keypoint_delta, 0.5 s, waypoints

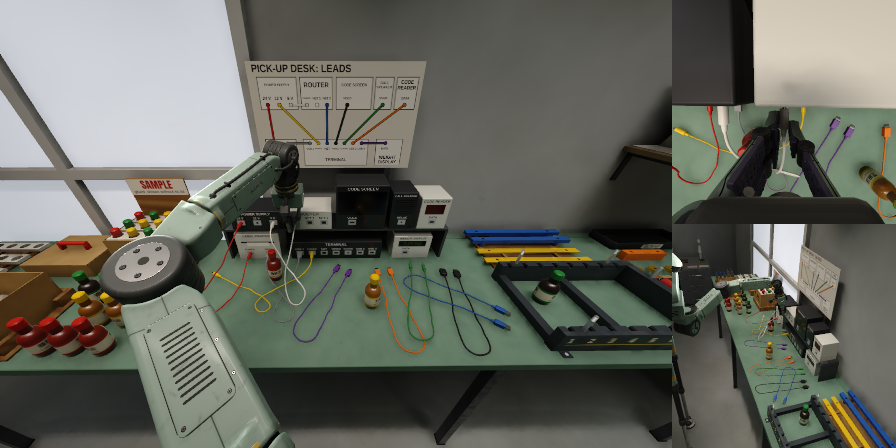R -138 400 615, 0 97 22, 100 0 2, 11. Base. Head 0 33. Camera 579, 0 54 84, 100 0 0

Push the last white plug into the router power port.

R500501511510500501488500501 B500500500 E497501
